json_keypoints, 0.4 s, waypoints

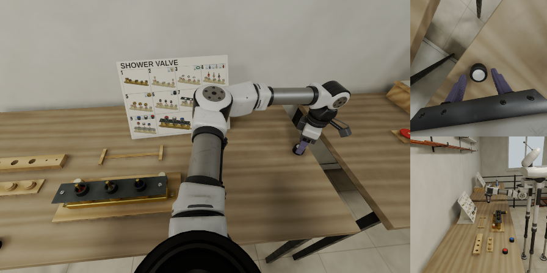R 647 -416 38, 0 0 -100, -78 62 0, 56. Base. Head -6 47. Camera 249 -8 554, 68 -7 -73, -10 -100 0
{"arm": {"points": [646.8, -415.4, 157.8, 676.6, -439.1, 37.9, 617.2, -392.0, 37.8]}, "base": [0.0, 0.0, 0.000], "head": [-0.099, 0.819]}

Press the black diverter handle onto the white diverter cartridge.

{"arm": {"points": [647.3, -415.4, 137.2, 675.9, -438.3, 17.3, 618.9, -393.0, 17.1]}, "base": [0.0, 0.1, 0.000]}
